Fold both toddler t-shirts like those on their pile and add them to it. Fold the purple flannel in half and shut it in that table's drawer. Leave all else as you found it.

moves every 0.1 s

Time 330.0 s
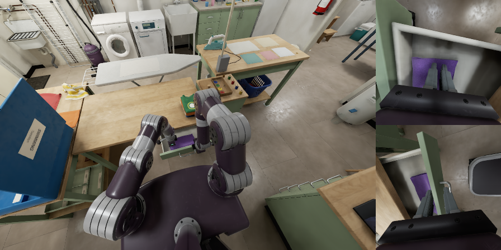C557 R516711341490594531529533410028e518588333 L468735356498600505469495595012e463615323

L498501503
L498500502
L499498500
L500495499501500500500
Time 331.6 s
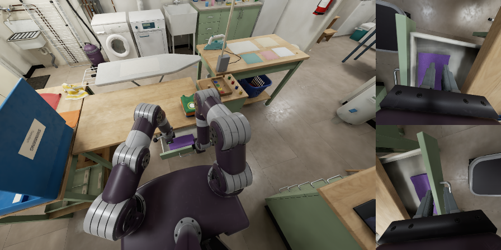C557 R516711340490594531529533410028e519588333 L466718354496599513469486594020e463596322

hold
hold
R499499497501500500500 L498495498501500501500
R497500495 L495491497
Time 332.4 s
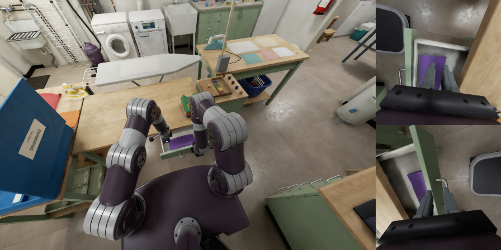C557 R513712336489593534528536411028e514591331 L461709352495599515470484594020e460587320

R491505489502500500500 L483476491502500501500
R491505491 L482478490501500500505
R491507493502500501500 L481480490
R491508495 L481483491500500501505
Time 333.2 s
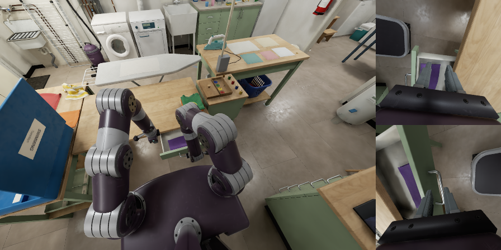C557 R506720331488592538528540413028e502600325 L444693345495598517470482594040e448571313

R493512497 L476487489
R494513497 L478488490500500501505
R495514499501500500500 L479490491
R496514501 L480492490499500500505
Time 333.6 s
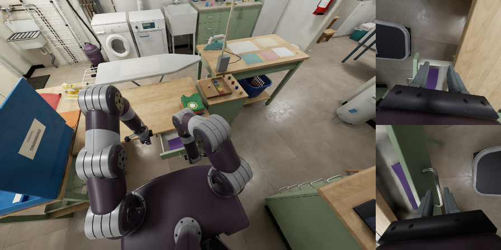C557 R503726331488591539528541413028e498606323 L435688341495598517470482594050e441566310

R496515504 L479492490
R496516506 L479492491500500500505
R497516507 L481493491
R498513506 L483493492500500501505
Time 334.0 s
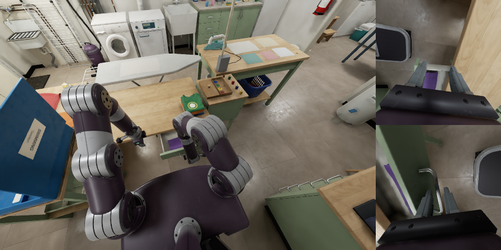C557 R502733334488591539528541413028e498613324 L426685338495598517470482594060e435563307

R499510505 L488495494
R499506504 L492497495
R499503502
hold
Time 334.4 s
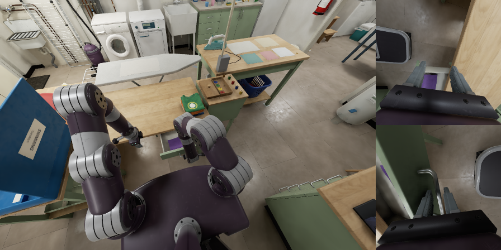C557 R501736335488591539528541413028e498616325 L423684336494598517470482594060e432561305

hold
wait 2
R501499499500500500493
hold
hold
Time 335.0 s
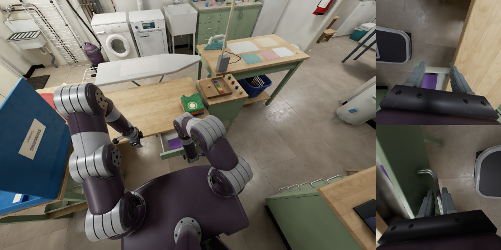C557 R501736335488591539528541413021e498616325 L423684336494598517470482594060e432561305

hold
R500500500500500500492
hold
hold
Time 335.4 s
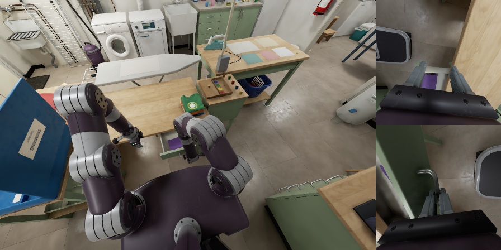C557 R501736335488591539528541413013e498616325 L423684336494598517470482594060e432561305

R500499499500500501495
hold
hold
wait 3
R500498501501500500500
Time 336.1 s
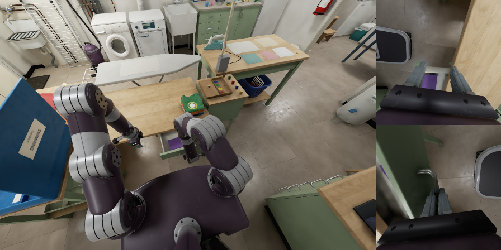C557 R501736335488591539528541413010e499616325 L423684336494598517470482594060e432561305

R500498502502500501500
R499499505
R498499508502501501500
R498499511503501501500
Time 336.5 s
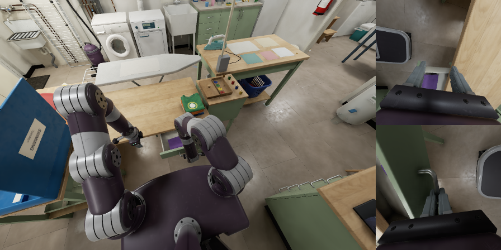C557 R500736337487590541528543414010e499616326 L423684336494598517470482594060e432561305

R497499511503501501500
R497499511503501501500
R497499512503500501500
R497499512503501501500
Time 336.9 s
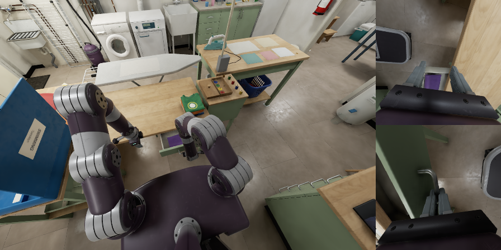C557 R499736342486588544527547416010e500617327 L423684336494598517470482594060e432562305

R497499512503501501500
R496499514504501501500
R496499515504501501500
R496499516504500501500
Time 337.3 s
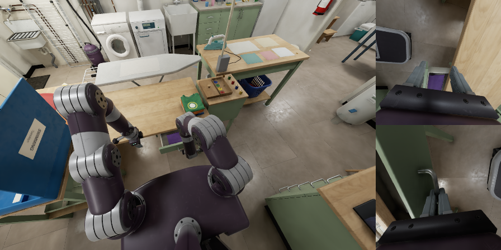C557 R497736348485586548527551418010e500617328 L423684336494598517470482594060e432562305

R496499516504500501500
R495499517504501502500
R495499517504501502500
R495500517504500501500
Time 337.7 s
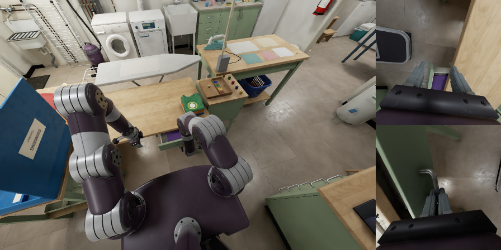C557 R495736355483583553526556421010e502619329 L423684337494598517470482594060e432562305

R496500516504500501500
R496500516504501501500
R496500515503501501500
R496500514502500501500
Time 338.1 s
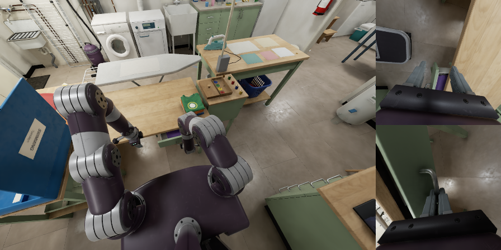C557 R493735362482580557525560424010e502620330 L423684337494598517470482594060e432562306

R496500513502500501500
R496501514502500501500
R496501514502500501500
R496501513
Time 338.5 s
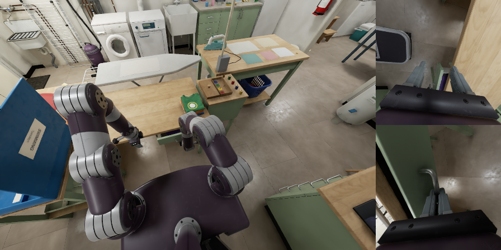C557 R491735368481578559524562426010e503621332 L423684337494598517470482594060e432562306

R496501513502501501500
R496501513
R496501512
R496501512501500501500
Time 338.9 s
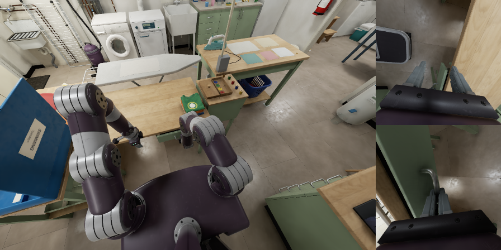C557 R489735374481577561524564427010e503622333 L423684337494598517470482594060e432562306

R497501511502500501500
R497501510
R497501509502501500500
R498501507
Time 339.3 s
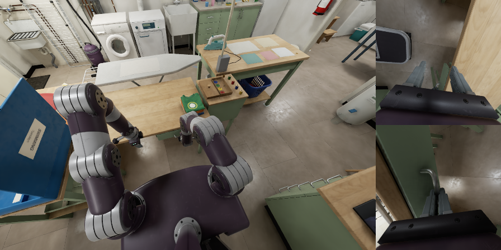C557 R487735379480575563523566428010e504623334 L423684337494598517470482594060e432562306

R498502506502500501500
R498502505501500501500
R498502504
R498502504
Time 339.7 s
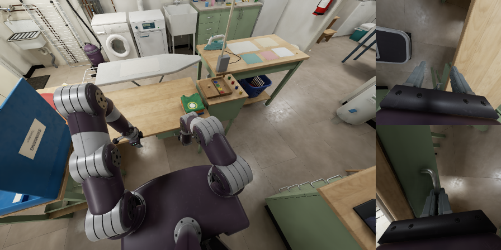C557 R486735381480574564523567430010e504624334 L423684337494598517470482594060e432562306

R498502504
R499502503
R499502502
R499501503
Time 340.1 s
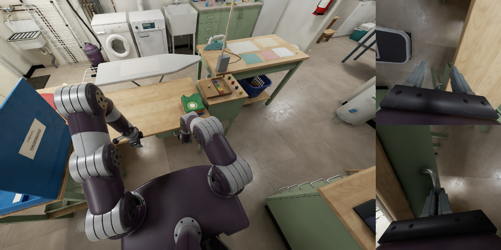C557 R486735383480574564523567430010e504625335 L423684337494598517470482594060e432562306

R498501504
hold
hold
R498501505
hold
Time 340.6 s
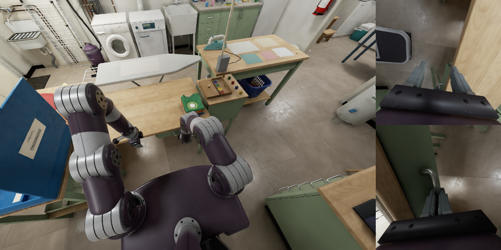C557 R486735383480575563523567429010e504624335 L423684337494598517470482594060e432562306

hold
hold
R498501504501500501503
hold
R500501501500500500507
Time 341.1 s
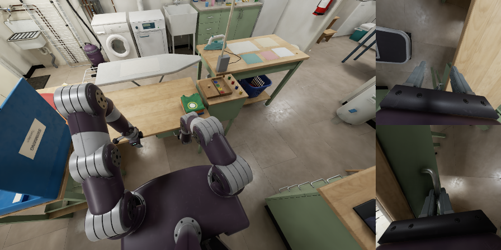C557 R486736384479574564523567430020e504625334 L423684337494598517470482594060e432562306

hold
R501499498500500500508
hold
R500496498
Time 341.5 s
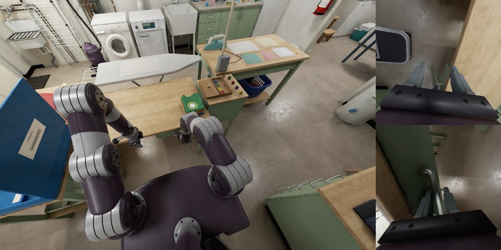C557 R486736383479574564523567429028e504625334 L423684336494598517470482594060e432561305

R501494496
R502491492
R504488489
R504486488
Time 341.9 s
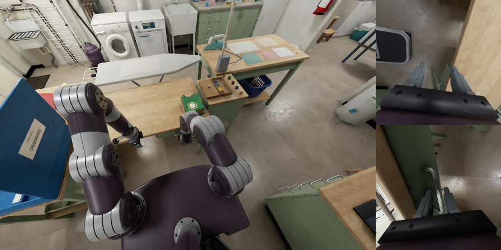C557 R487732379479574564523567430028e504621334 L423684336494598517470482594060e432561305

R504485487
R505484486499500500504
R506484484496500499500
R507484483495500498504
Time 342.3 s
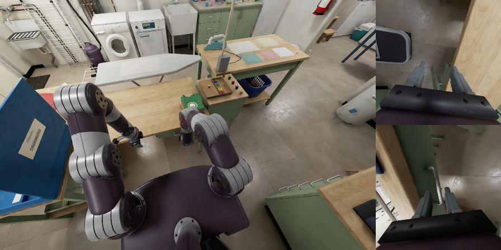C557 R489725374480576561523565427036e504613333 L423684336494598517470482594060e432561305

R509483482494500498500
R510482481494500498504
R511482480494500498500
R511481482494500498504
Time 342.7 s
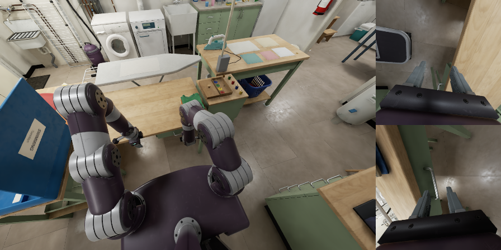C557 R493718366482582555525558422044e505603332 L423684336494598517470482594060e432561305

R511480486494501498500
R511478489493501498503
R510476492492500498500
R510472493492500498503
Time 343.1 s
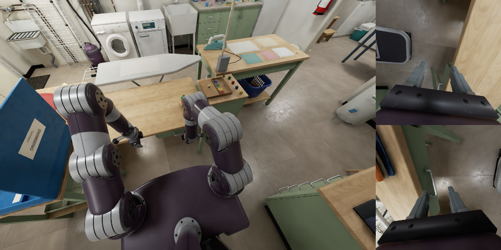C557 R498709362485587547526549417050e508591331 L423684336494598517470482594060e432561305

R511469494492500497500
R512467494491500497503
R511467495491500497500
R510470496491500497503
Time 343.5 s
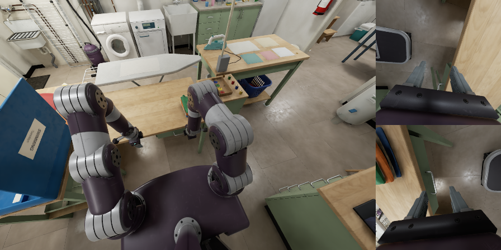C557 R502695360488592536528538412056e513575328 L423684336494598517470482594060e432561305

R509472497491500497500
R508477498491500497503
R506484498491500497500
R504491498493500498500
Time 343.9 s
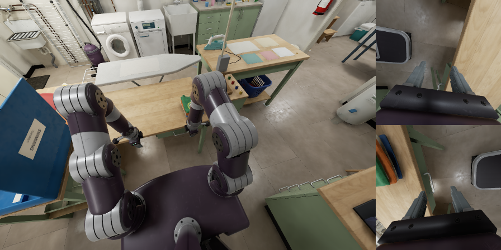C557 R505687359492597525530526408059e517566325 L423684336494598517470482594060e432561305

R502496499
hold
hold
hold
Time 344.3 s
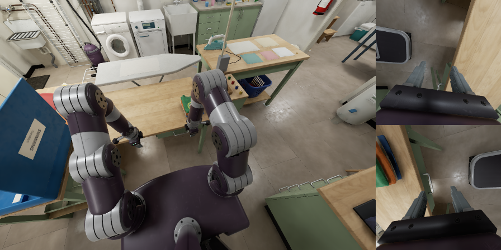C557 R505687359493597523530524408059e517564326 L423684336494598517470482594060e432561305

hold
hold
hold
hold
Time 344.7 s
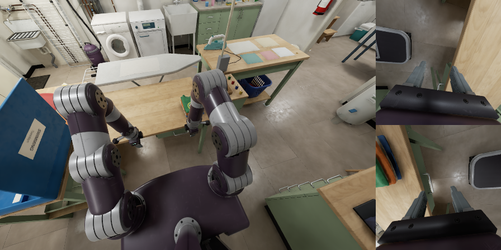C557 R505687359493597523530524408059e517565326 L423684336494598517470482594060e432561305

hold
hold
hold
hold
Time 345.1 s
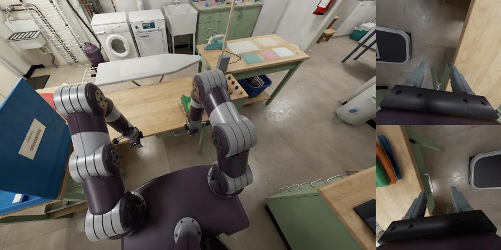C557 R505687359493597523530524408059e517565326 L423684336494598517470482594060e432561305

done
